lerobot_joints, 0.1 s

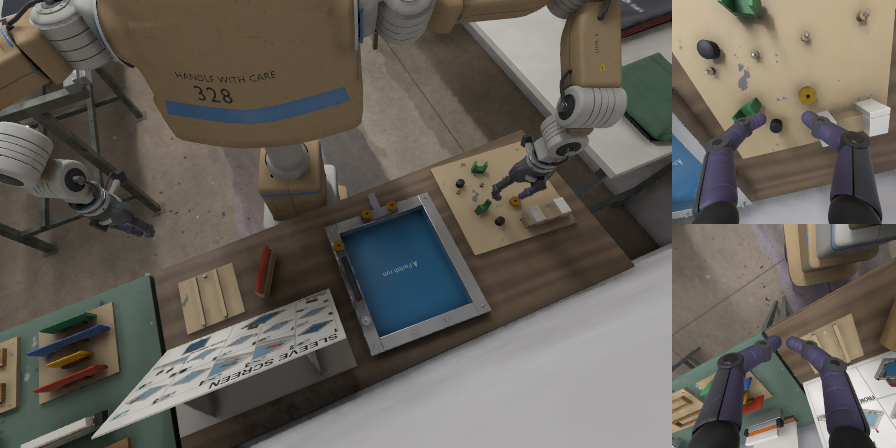R joints 93 55 -98 138 -85 -4 94, 260 -311 162, 0 0 -100, 20 98 0, 4, tips 0 -11 146, 0 10 146. L joints 65 99 -98 103 -57 -3 3, 172 582 73, 0 -1 -100, -1 100 -1, 41, tips 0 29 146, 0 -29 147. Torso joints 631. Base. Camera 570 178 836, -41 -5 -91, 3 100 -7
{"right_j1.pos": 92.5, "right_j2.pos": 55.3, "right_j3.pos": -98.3, "right_j4.pos": 138.0, "right_j5.pos": -84.8, "right_j6.pos": -4.0, "right_j7.pos": 94.2, "right_grip.pos": 4, "right_thumb_x.pos": 0.0, "right_thumb_y.pos": -10.9, "right_thumb_z.pos": 146.4, "right_index_x.pos": 0.0, "right_index_y.pos": 10.1, "right_index_z.pos": 146.3, "left_j1.pos": 64.8, "left_j2.pos": 99.2, "left_j3.pos": -97.6, "left_j4.pos": 103.1, "left_j5.pos": -57.1, "left_j6.pos": -2.8, "left_j7.pos": 3.1, "left_grip.pos": 32, "left_thumb_x.pos": 0.0, "left_thumb_y.pos": 28.9, "left_thumb_z.pos": 145.8, "left_index_x.pos": 0.0, "left_index_y.pos": -28.6, "left_index_z.pos": 146.9, "t1.pos": 630.7, "forward.pos": 0.0, "left.pos": 0.0, "turn_left.pos": 0.0}

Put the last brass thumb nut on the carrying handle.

{"right_j1.pos": 92.5, "right_j2.pos": 55.3, "right_j3.pos": -98.3, "right_j4.pos": 137.9, "right_j5.pos": -84.8, "right_j6.pos": -3.9, "right_j7.pos": 94.2, "right_grip.pos": 4, "right_thumb_x.pos": 0.0, "right_thumb_y.pos": -10.9, "right_thumb_z.pos": 146.4, "right_index_x.pos": 0.0, "right_index_y.pos": 10.5, "right_index_z.pos": 146.5, "left_j1.pos": 62.5, "left_j2.pos": 98.4, "left_j3.pos": -99.9, "left_j4.pos": 95.2, "left_j5.pos": -52.6, "left_j6.pos": 0.8, "left_j7.pos": -1.8, "left_grip.pos": 33, "left_thumb_x.pos": 0.0, "left_thumb_y.pos": 28.7, "left_thumb_z.pos": 145.8, "left_index_x.pos": 0.0, "left_index_y.pos": -28.6, "left_index_z.pos": 146.9, "t1.pos": 630.6, "forward.pos": 0.1, "left.pos": -0.1, "turn_left.pos": 0.0}
